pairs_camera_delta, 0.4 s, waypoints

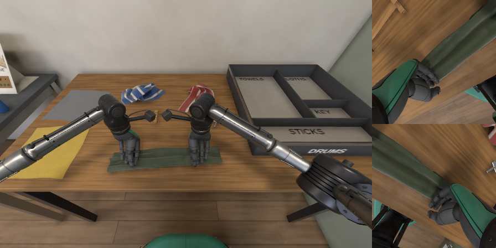R 31 134 533, 0 100 9, 0 -9 100, 6, tips 15 37 125, 21 57 125, 4 60 127, -12 57 122, -27 59 109. L -190 136 535, 0 100 9, 0 9 -100, 5, tips 15 -37 124, 21 -57 125, 3 -58 126, -12 -57 122, -27 -59 109. Base. Head 0 43. Camera 535, 0 -67 -74

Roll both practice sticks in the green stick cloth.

R: position x=+0 y=-18 z=-16 rotation rx=+7.7 ry=+0.1 rz=+0.1 grip=-1 thumb thumb_x=+0 thumb_y=+0 thumb_z=+0 index index_x=+0 index_y=+0 index_z=+0 middle middle_x=+0 middle_y=-4 middle_z=-1 ring ring_x=+0 ring_y=+1 ring_z=+0 little little_x=+0 little_y=+0 little_z=+0 | L: position x=+0 y=-17 z=-16 rotation rx=+7.4 ry=+0.0 rz=+0.0 grip=-1 thumb thumb_x=+0 thumb_y=+0 thumb_z=+0 index index_x=+0 index_y=+1 index_z=+1 middle middle_x=+1 middle_y=+1 middle_z=-1 ring ring_x=+0 ring_y=-1 ring_z=+0 little little_x=+0 little_y=+0 little_z=+0 | base forward=+0 left=+0 turn_left=+0.0
